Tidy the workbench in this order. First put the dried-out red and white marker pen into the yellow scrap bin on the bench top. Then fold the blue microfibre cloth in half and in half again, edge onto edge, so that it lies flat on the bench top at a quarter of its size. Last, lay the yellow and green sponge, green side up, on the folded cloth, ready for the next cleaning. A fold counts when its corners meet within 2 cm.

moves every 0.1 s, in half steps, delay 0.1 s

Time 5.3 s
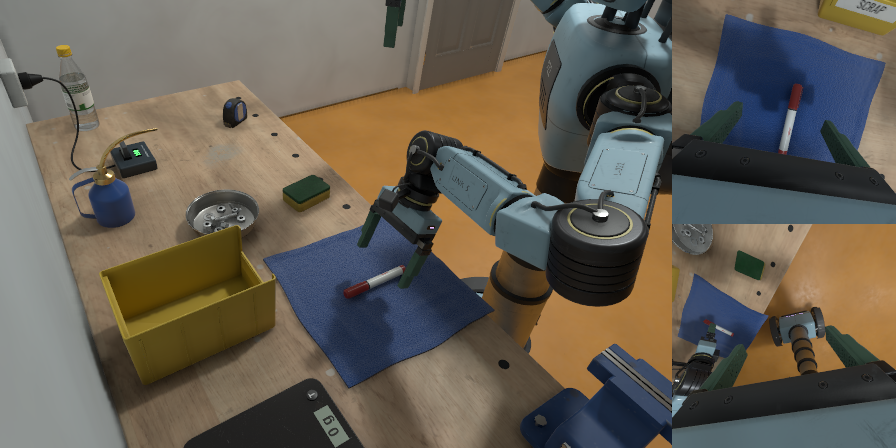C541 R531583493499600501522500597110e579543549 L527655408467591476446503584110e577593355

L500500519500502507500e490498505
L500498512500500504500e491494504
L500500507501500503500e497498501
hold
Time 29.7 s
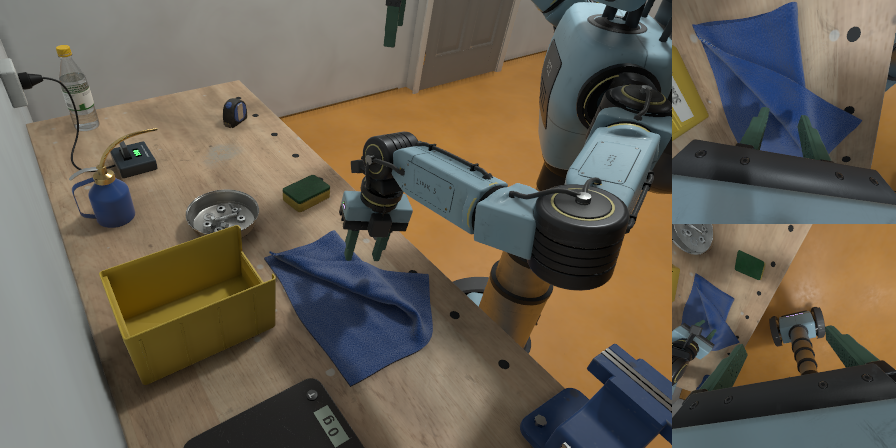C541 R531583493499600501522500597110e579543549 L525657412488599498599512509042e577590355

L610514481501534491500
L595536483502524492500
L578556487501514494500
L555556491
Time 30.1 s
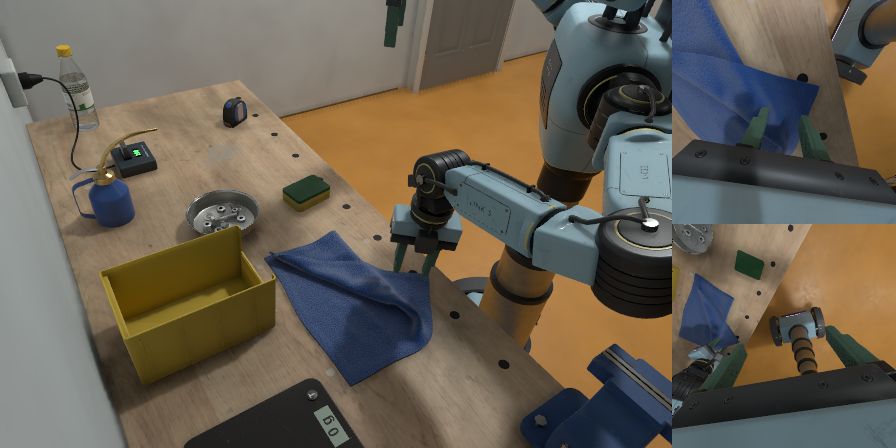C541 R531583493499600501522500597110e579543549 L545664408493600501599507491042e590592348

L535544493
L518524497
hold
hold
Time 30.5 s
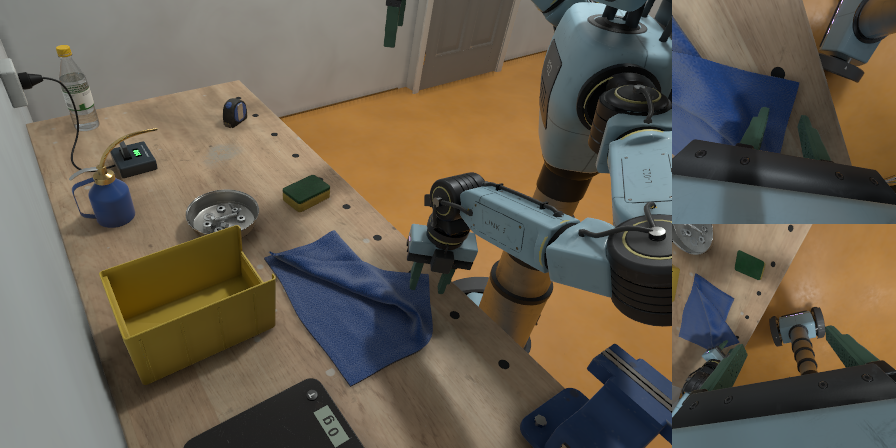C541 R531583493499600501522500597110e579543549 L550670407493600501599507490042e593592347

hold
L498502499
L500508500
L501512498
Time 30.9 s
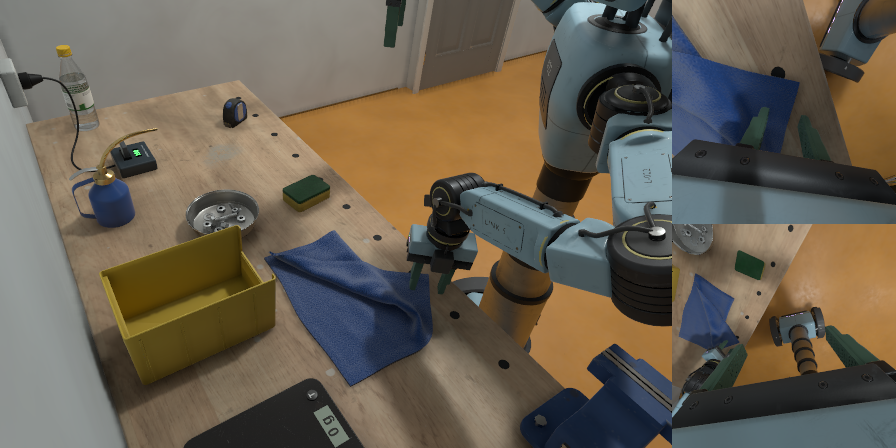C541 R531583493499600501522500597110e579543549 L550670407493600501599507491042e592592347

L503512499
L502512501
L500512500
L500512500
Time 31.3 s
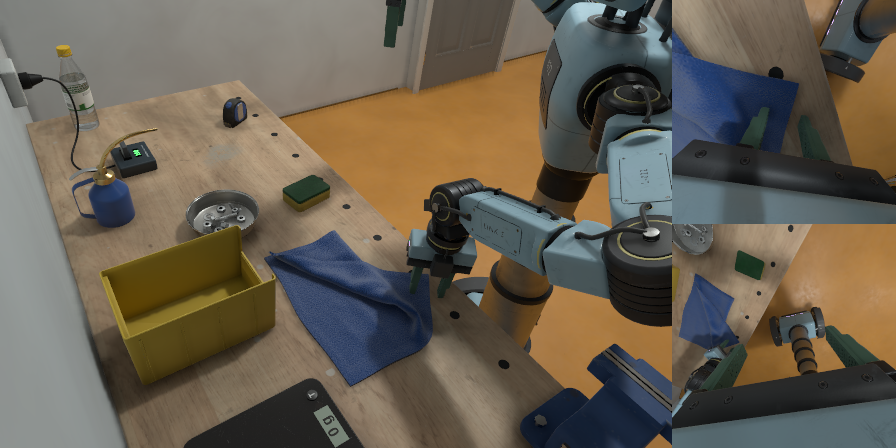C541 R531583493499600501522500597110e579543549 L550673407494600501599507491042e592593348

L500510500
L500500500
hold
hold
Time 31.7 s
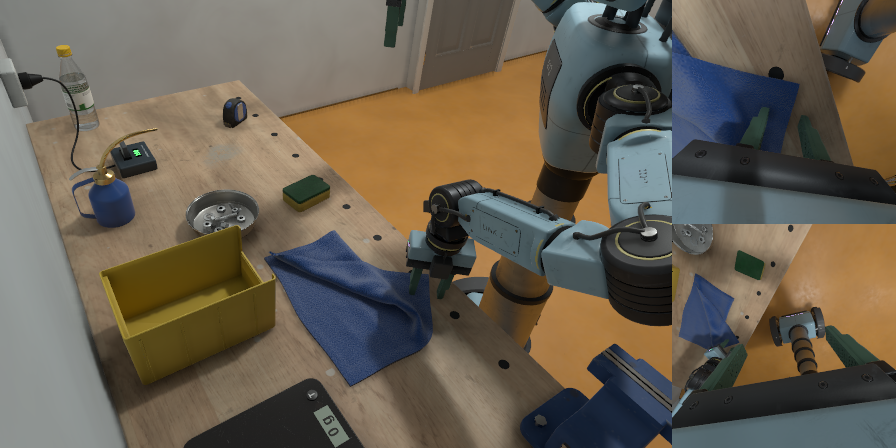C541 R531583493499600501522500597110e579543549 L550673407494600501599506490042e592593348

hold
hold
hold
L496502500500500500490
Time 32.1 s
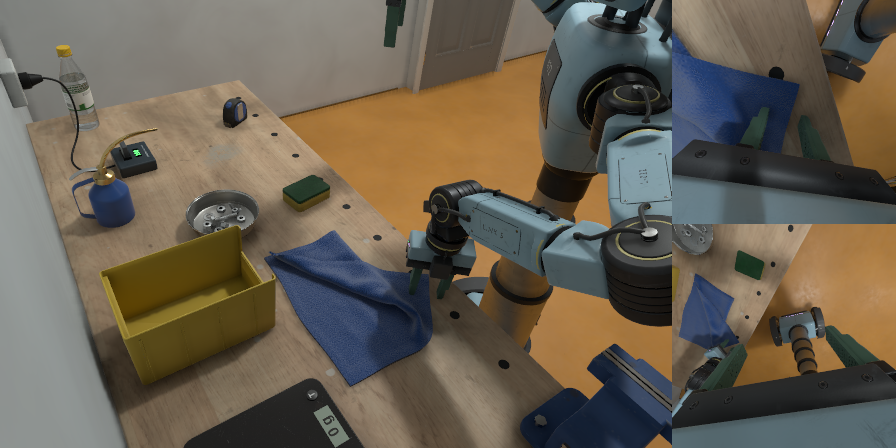C541 R531583493499600501522500597110e579543549 L550673407493600501599507491042e592593348

L490502501500500500480
L486502503
L487502502500500500490
L486500501500500500490
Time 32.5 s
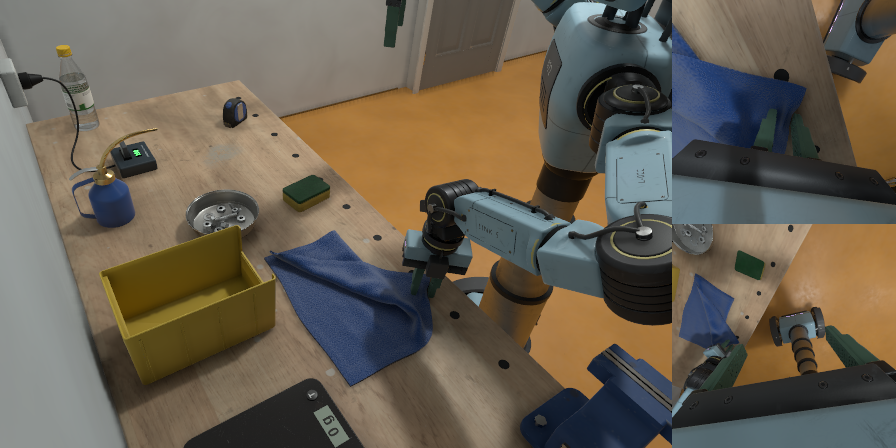C541 R531583493499600501522500597110e579543549 L548673408493600501599507491014e590593348

L487500499500500500493
L491502499500500500494
hold
hold
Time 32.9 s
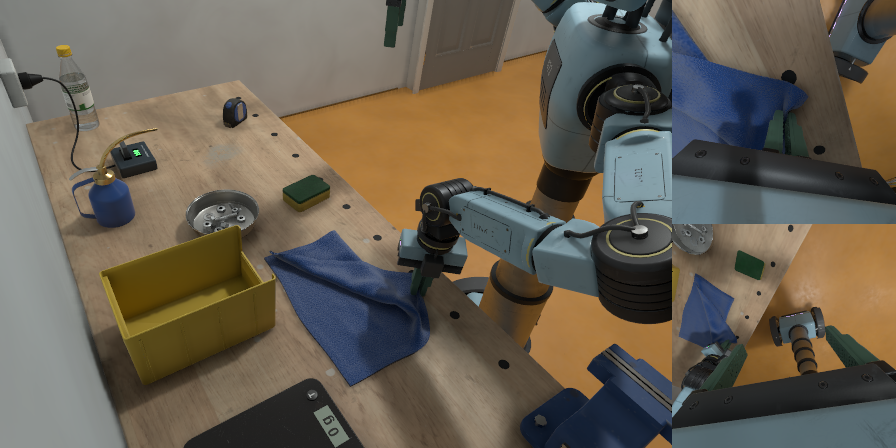C541 R531583493499600501522500597110e579543549 L546673408493600501599507490006e589593349

hold
L497502501500500500490
hold
hold
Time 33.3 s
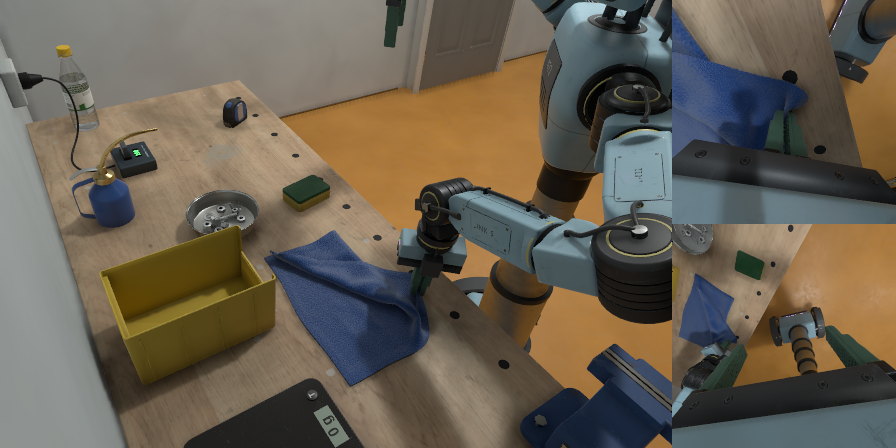C541 R531583493499600501522500597110e579543549 L546672408493600501599507490004e589593349

L500504500
L500494500
L497480501
L490464501
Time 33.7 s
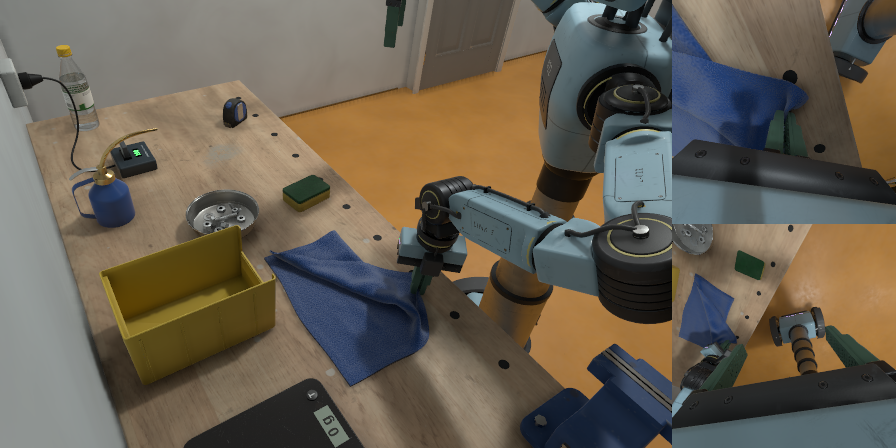C541 R531583493499600501522500597110e579543549 L546671408493600501599507490004e589593348

L487456502
L490470501
L496488500
hold
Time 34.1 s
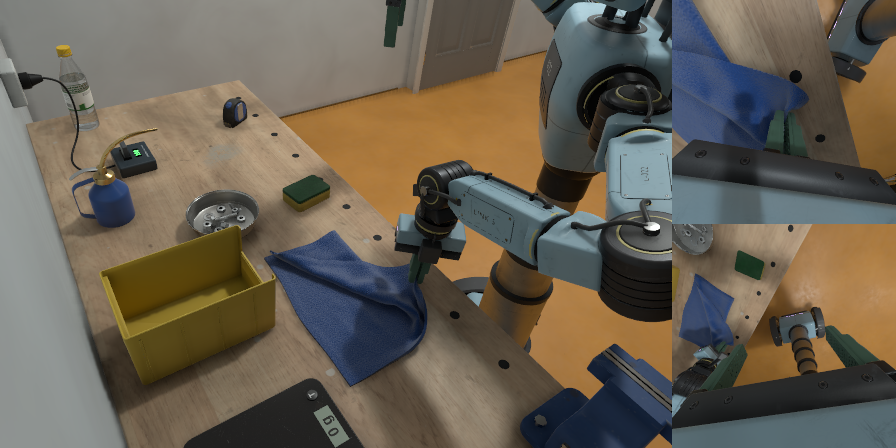C541 R531583493499600501522500597110e579543549 L544664408493600501599507490004e590592348

hold
L497494493503490499500
L494486487504482498500
L492480479507474497500
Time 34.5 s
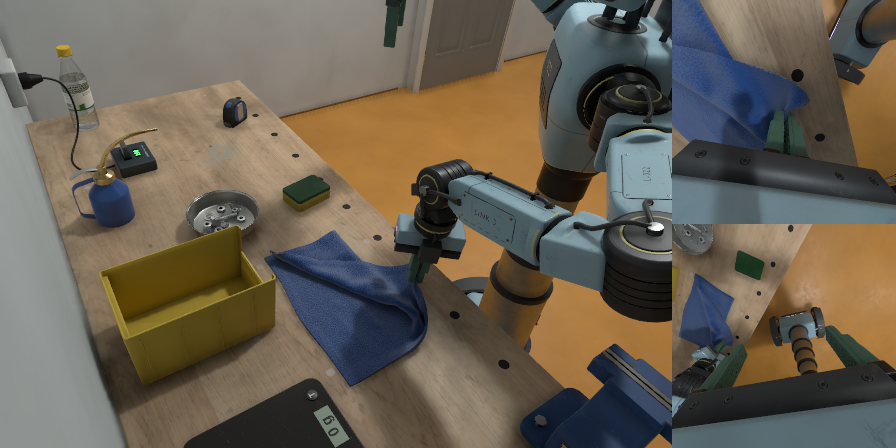C541 R531583493499600501522500597110e579543549 L543663407494600502600506497004e591591348

L491476476508468495500
L490474475509464494500
L487474476509464494500
L487474476509464494500
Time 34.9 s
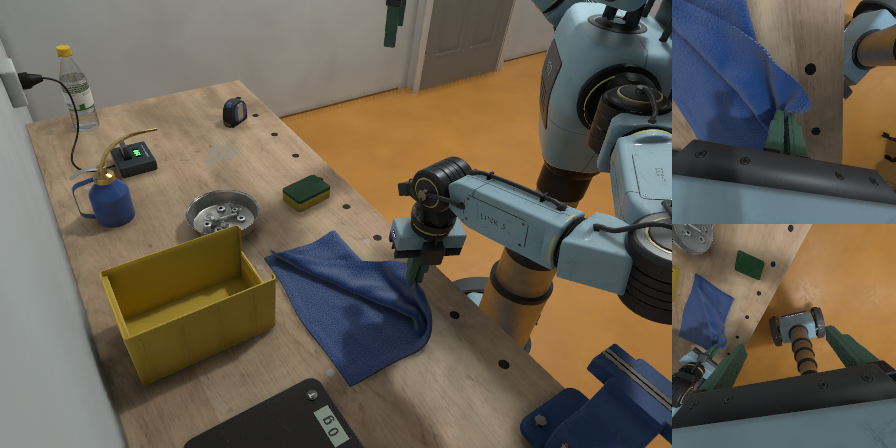C541 R531583493499600501522500597110e579543549 L541657401497600507598502522004e596590346

L487476476509464494500
L489480477508464495500
L490484482509466496500
L489486484509466496500
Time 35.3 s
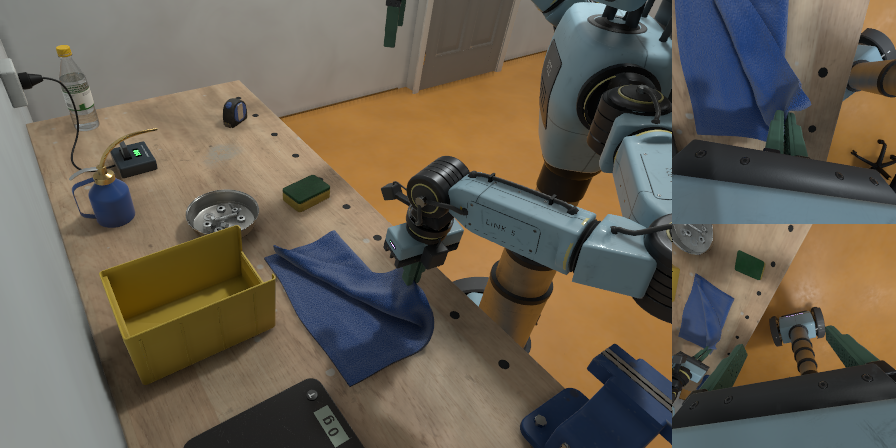C541 R531583493499600501522500597110e579543549 L539653397498599513588496546004e600590345

L488486481509464494500
L488486481509464494500
L487486483509464494500
L487488483509466496500
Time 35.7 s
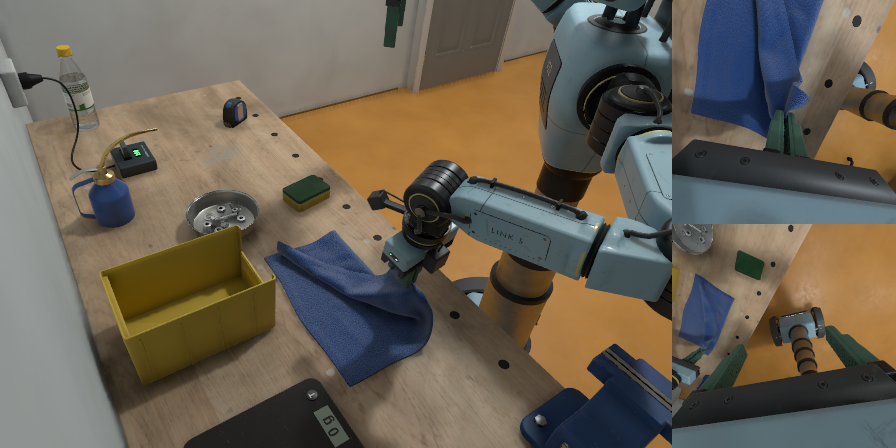C541 R531583493499600501522500597110e579543549 L536650393498598519573489568004e602589345

L488490481509466496500
L488492481509464494500
L488494481509464494500
L488496481509464494500
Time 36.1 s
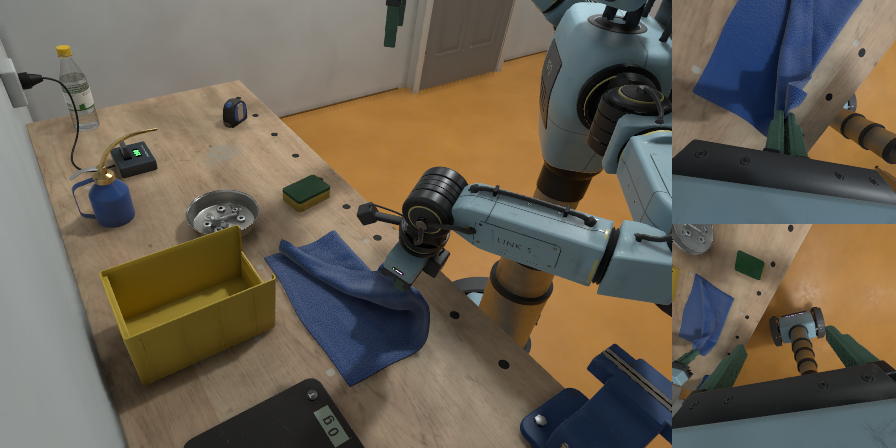C541 R531583493499600501522500597110e579543549 L534648389496597525552481583004e604589344

Re500500500 L488498481510466495500e510508499
L486502480509466496500
L485504482509464496500
L488508481509464494500
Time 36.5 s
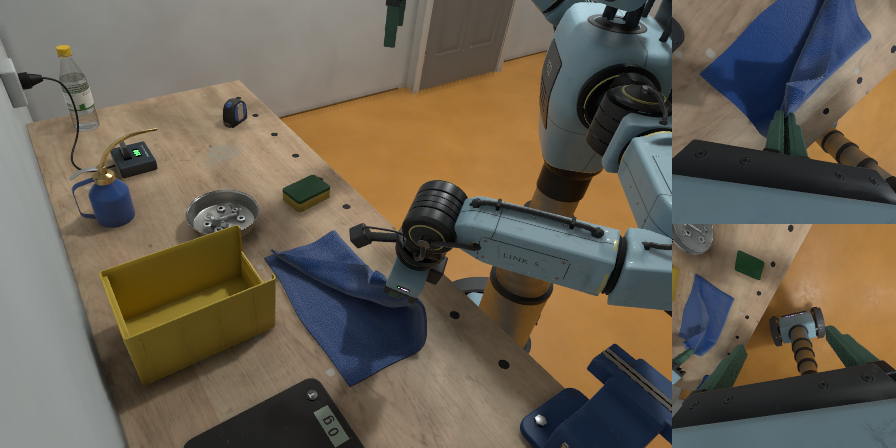C541 R531583493499600501522500597110e579543549 L531648385492595530529474592004e606590344

L486510480509464494500
L486512480509464494500
L485514479509464496500
L486514480509466496500
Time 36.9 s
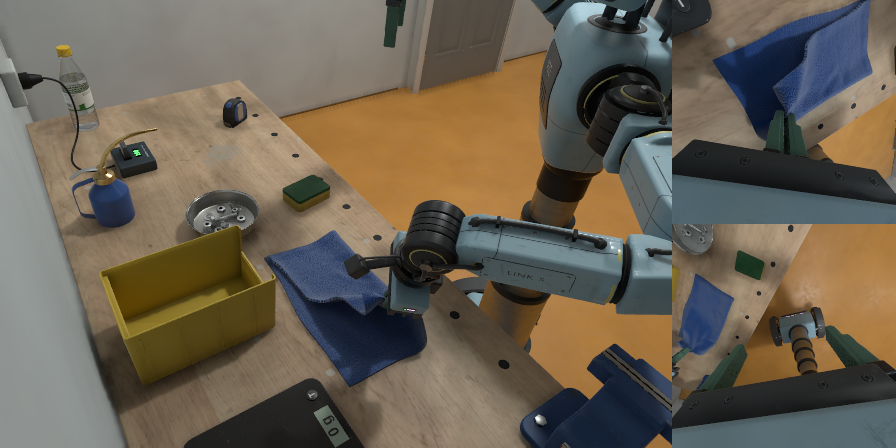C541 R531583493499600501522500597110e579543549 L528651380487593533502467594004e606590344

L486514480508466495500
L486516480509464494500
L486518480510464495500
L488516481509466496500
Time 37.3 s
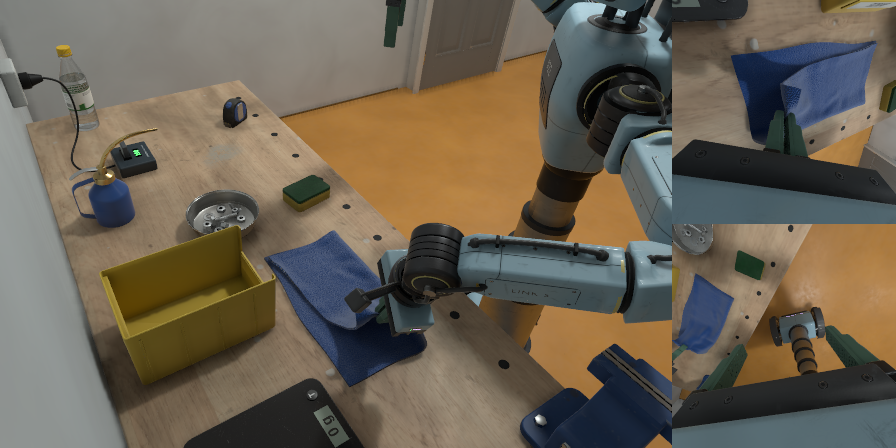C541 R531583493499600501522500597110e579543549 L525654376482592536477461589004e607590344

L490516482508468495500
L489518484505474496500
L489520484505480496500
L489526484504486498500
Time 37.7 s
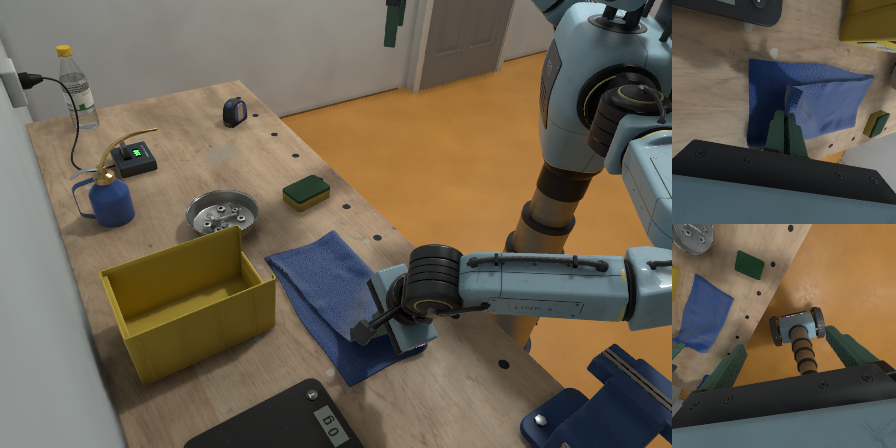C541 R531583493499600501522500597110e579543549 L523658373478591536459458581004e606590344

L488534481503488499500
L488538481503490499500
L489538484503490499500
L489536484501492498500
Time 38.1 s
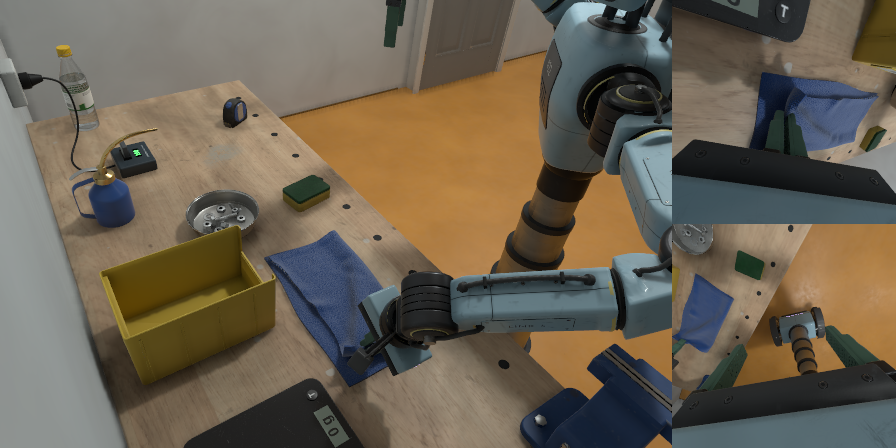C541 R531583493499600501522500597110e579543549 L520666369476590536452457576004e603590344

L489532487501492498500
L494520491
L499508497
hold
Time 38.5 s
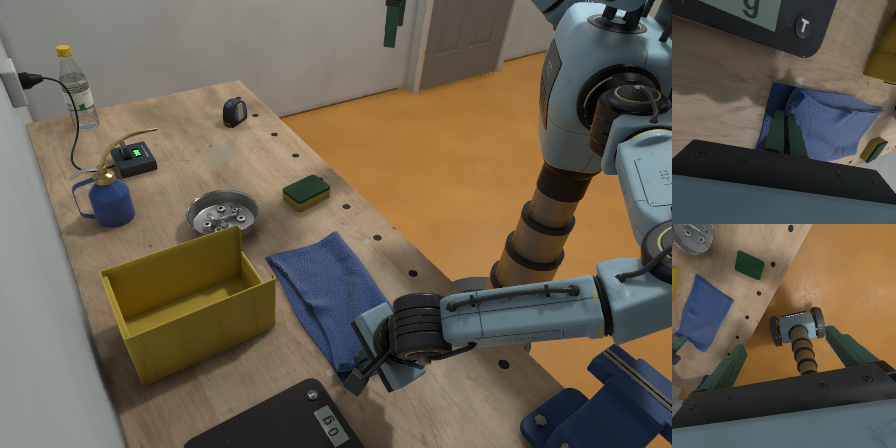C541 R531583493499600501522500597110e579543549 L519671367475590536449457575004e601591345

hold
hold
L497496505500500500510
L495494509500500500522
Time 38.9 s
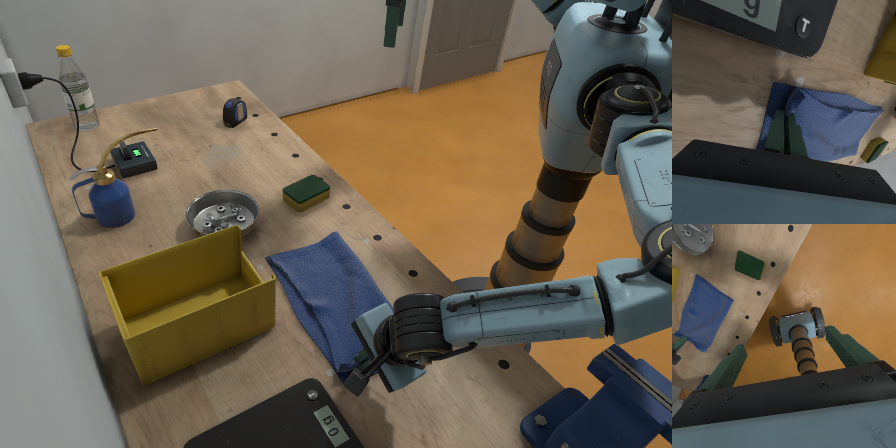C541 R531583493499600501522500597110e579543549 L519670367475590536450457575013e601591345

L491494511
L494494506
L507490488
L523484467
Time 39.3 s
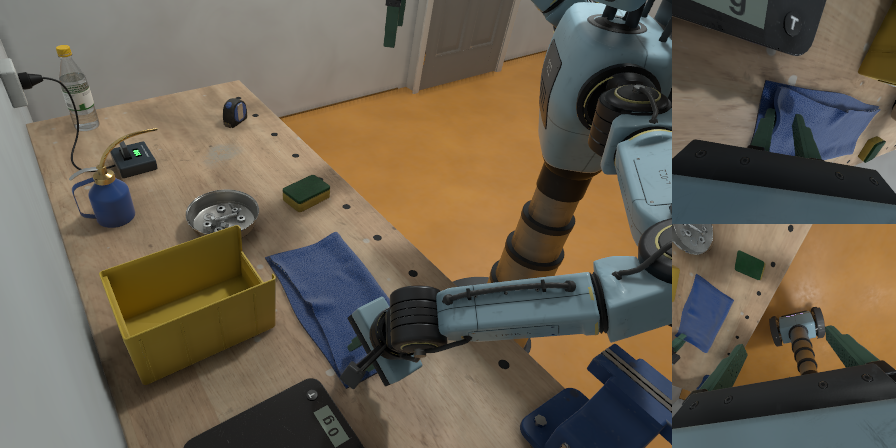C541 R531583493499600501522500597110e579543549 L518669368475590535449457575026e601591345

L529472459498500499500
L524460465497500498521e533498496
L509440489490502494500e519502500
L494430517484502488500
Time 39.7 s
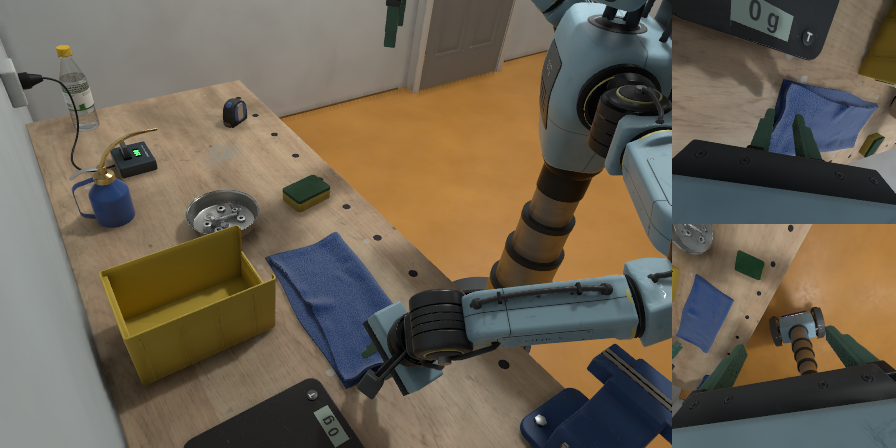C541 R531583493499600501522500597110e579543549 L523660361478592533449460576041e607590344

L475452553482500487500
L461484579482502487500
L455500592484502488500
L454504594483502490500
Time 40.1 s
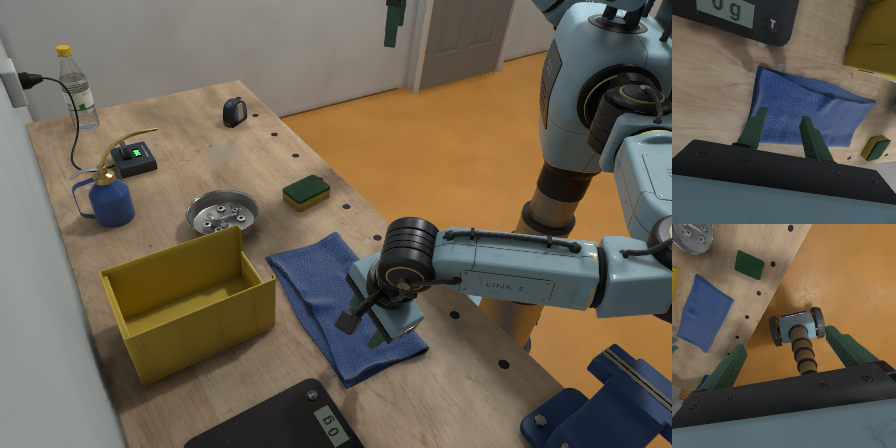C541 R531583493499600501522500597110e579543549 L516654376487597520447476581047e595590347

L454504594483502490500
L455504592484502488500
L455504592486500489500
L455502592485500491500e403494563
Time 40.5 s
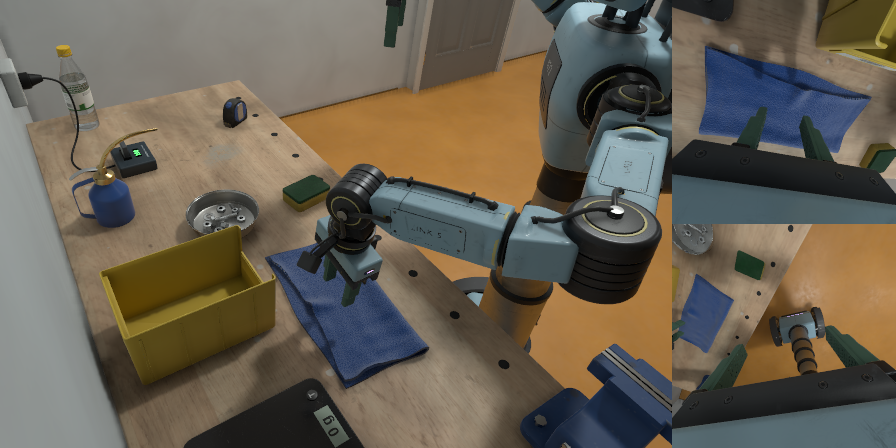C541 R531583493499600501522500597110e579543549 L506654396495600508446491584047e574591356

L455502592483502490500
L454502591483502490500
L455508592484502488500
L456514588485502491500
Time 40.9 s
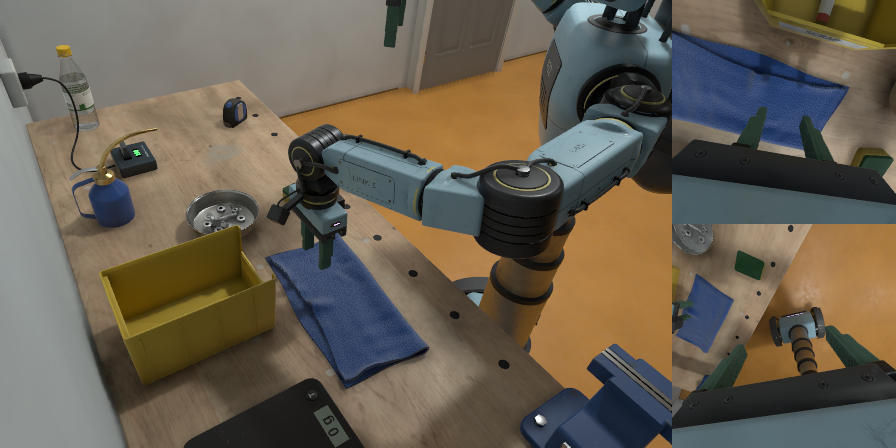C541 R531583493499600501522500597110e579543549 L496655415503600495447506584047e554590375

L461536575490502494500
L469558558495500497500
L480560537
L486546522
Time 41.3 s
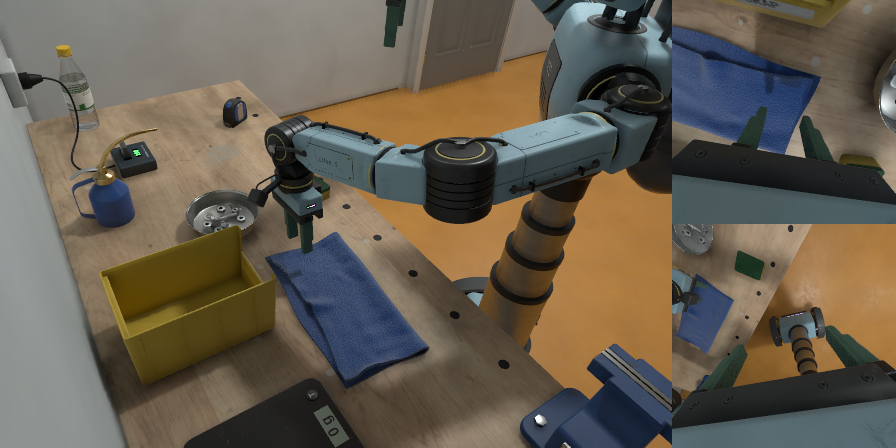C541 R531583493499600501522500597110e579543549 L489665428507599490447513584047e545595391

L492524509
hold
hold
L501500498
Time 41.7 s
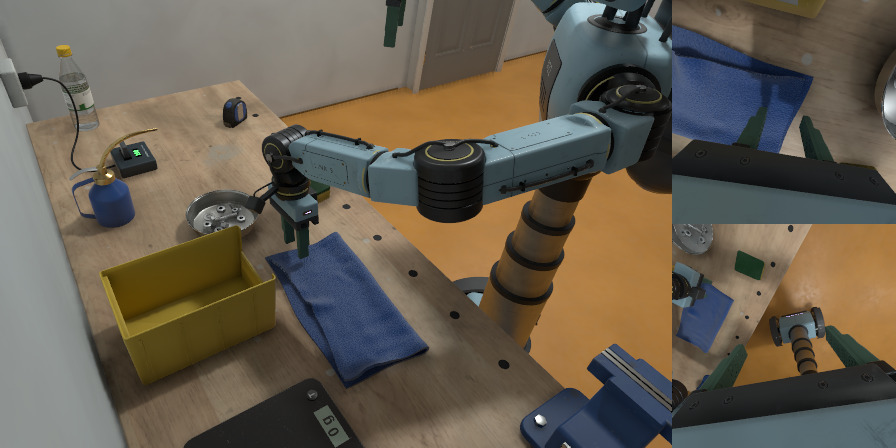C541 R531583493499600501522500597110e579543549 L488668430506599490447512584047e544597393

hold
L499504502
L498510503
L497512505
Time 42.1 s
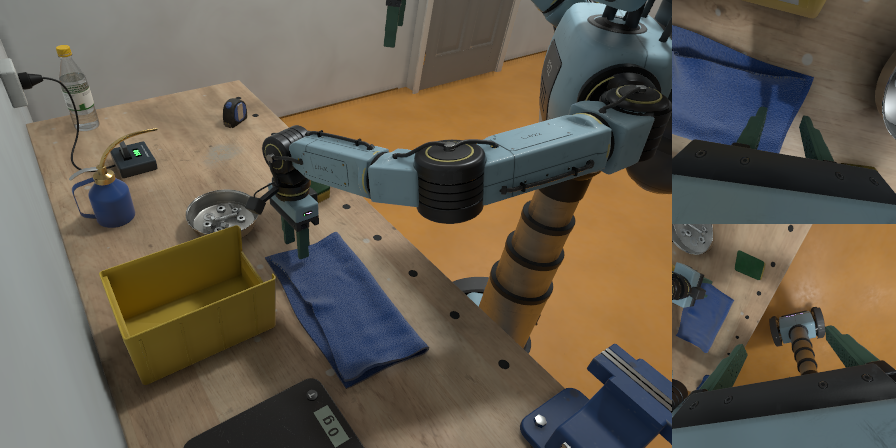C541 R531583493499600501522500597110e579543549 L488669430506599490447512584047e544598393

L497510505
L498510503
L499512502
L500512500
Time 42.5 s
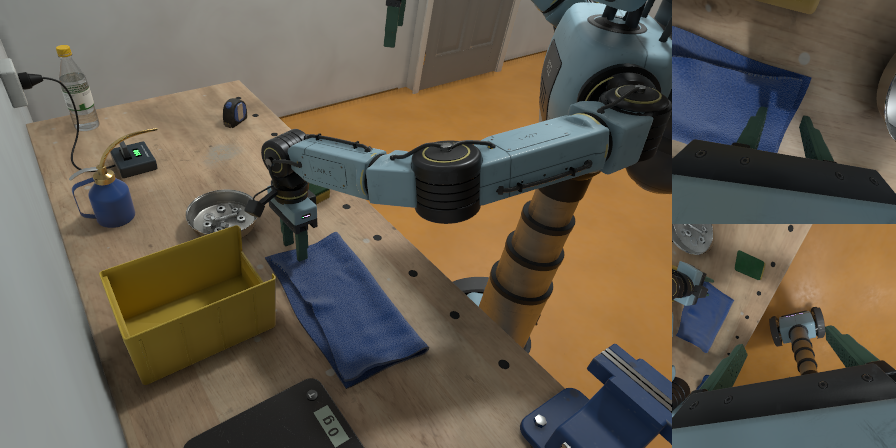C541 R531583493499600501522500597110e579543549 L487671430506599490447512584047e543599395

L500512500
L500512500e497498505
L500500500e500500500
hold
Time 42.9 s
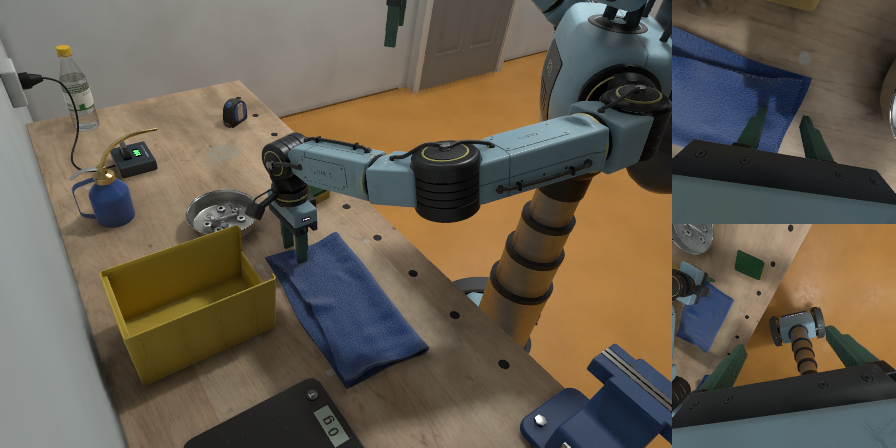C541 R532583493499600501522500597110e579543549 L487672431506599490447512584047e543599395

hold
hold
hold
hold
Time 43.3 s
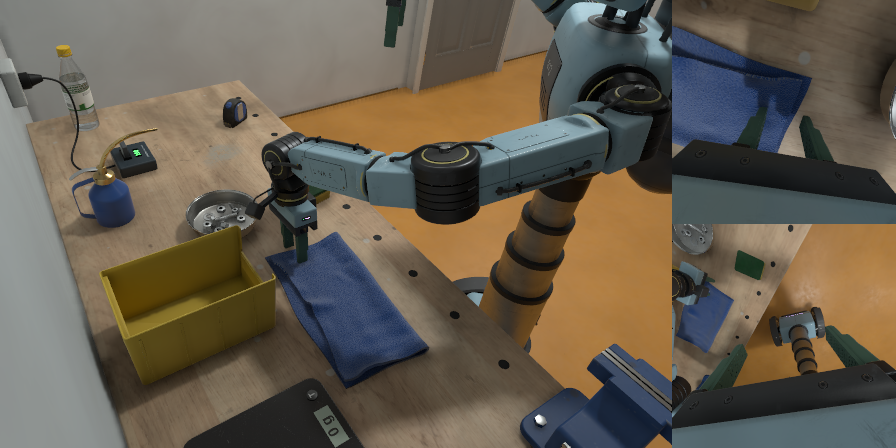C541 R531583493499600501522500597110e579543549 L487672431506599490447512584047e543599395

L500502500500500500489
L503502495
L506502490500500500482
L508500486
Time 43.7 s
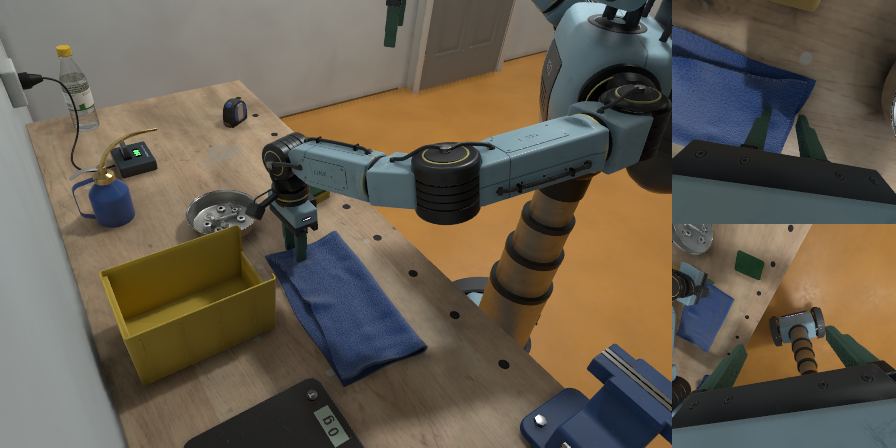C541 R531583493499600501522500597110e579543549 L488672429506599490447512584024e544599394

L507500488500500500490
L508502486500500500490
L508502486500500500493
L506502490500500500493
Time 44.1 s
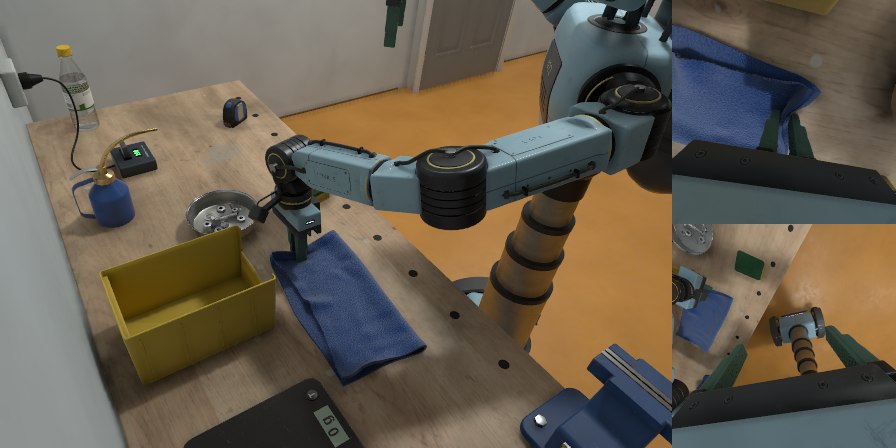C541 R531583493499600501522500597110e579543549 L490672427506599490447512584008e545599391

hold
L499504497
hold
hold
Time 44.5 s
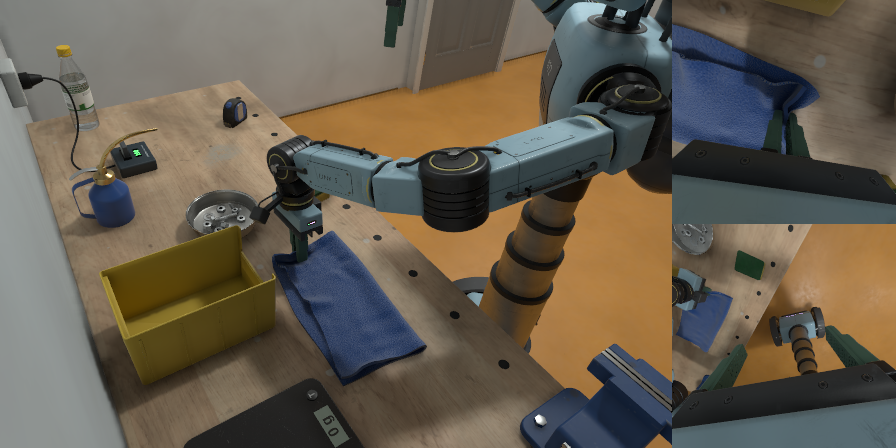C541 R531583493499600501522500597110e579543549 L490671427506599490447512584007e545599390

hold
hold
hold
hold
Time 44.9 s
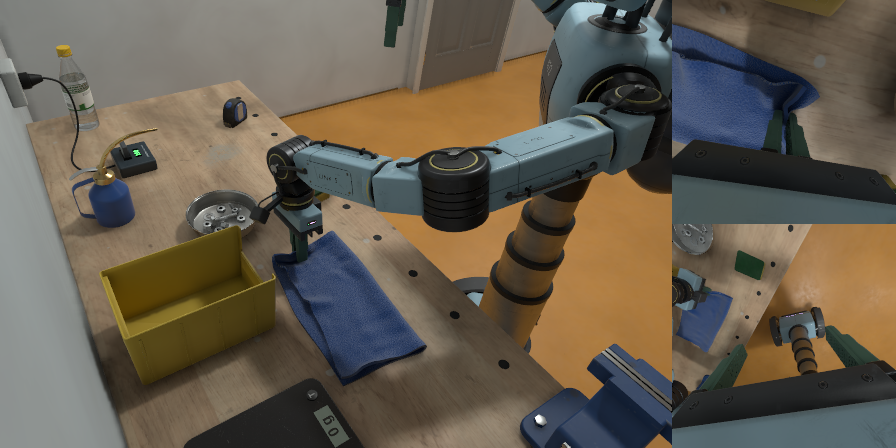C541 R531583493499600501522500597110e579543549 L490671427506599490447512584007e545599390

hold
hold
hold
hold
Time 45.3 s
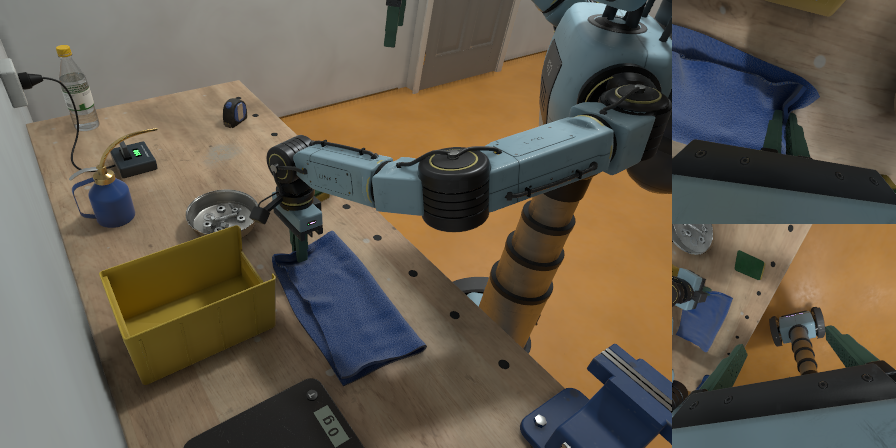C541 R531583493499600501522500597110e579543549 L490671427506599490447512584007e545599390

hold
hold
hold
hold
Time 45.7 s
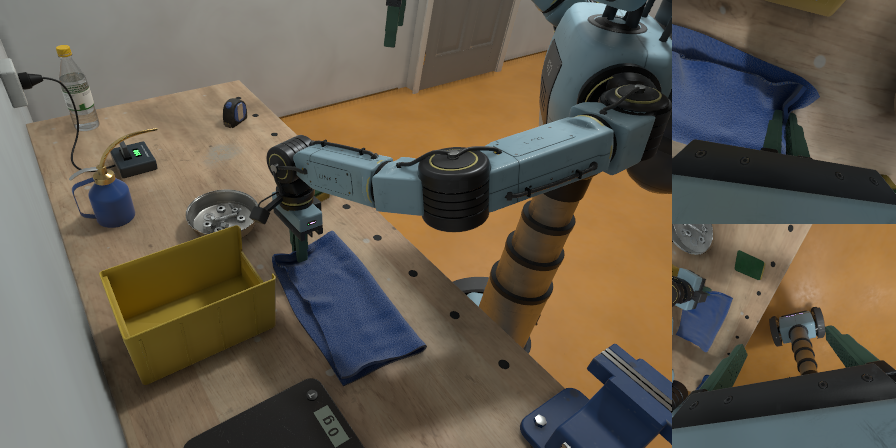C541 R531583493499600501522500597110e579543549 L490671427506599490447512584007e545599390

hold
hold
hold
hold
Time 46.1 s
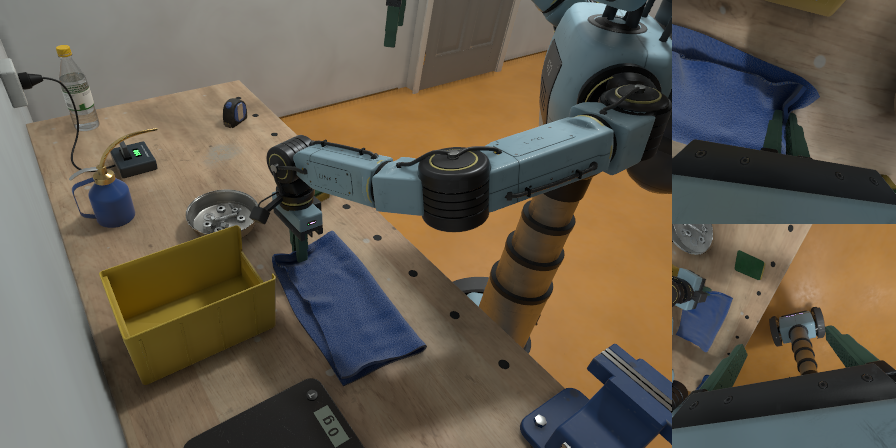C541 R531583493499600501522500597110e579543549 L490671427506599490447512584007e545599390

hold
hold
hold
hold
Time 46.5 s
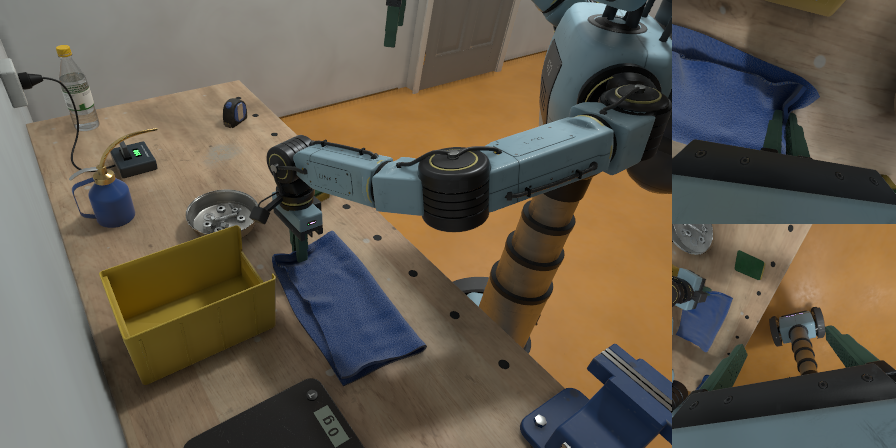C541 R531583493499600501522500597110e579543549 L490671427506599490447512584007e545599390

hold
hold
hold
hold
